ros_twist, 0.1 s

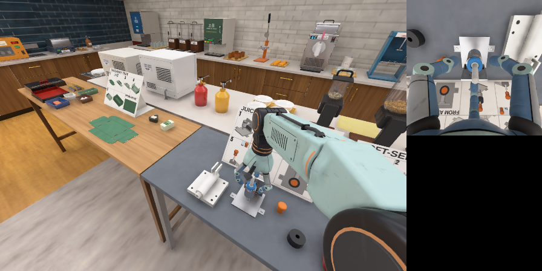R 438 409 138, 0 0 -100, 36 93 0, 63, tips 0 -40 146, 34 19 146, -34 20 146. Base. Camera 39 270 622, 58 56 -59, 69 -72 0

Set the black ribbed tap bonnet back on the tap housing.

twist: {linear: {x: -0.002, y: 0.002, z: 0.025}, angular: {x: 0.00, y: 0.00, z: 0.00}}
gripper: {position: 0.064}
thumb: {thumb_x: 0.000, thumb_y: 0.000, thumb_z: 0.000}
index: {index_x: 0.000, index_y: 0.000, index_z: 0.000}
middle: {middle_x: 0.000, middle_y: 0.000, middle_z: 0.000}
cmd_vel: {linear: {x: 0.000, y: 0.000}, angular: {z: 0.00}}
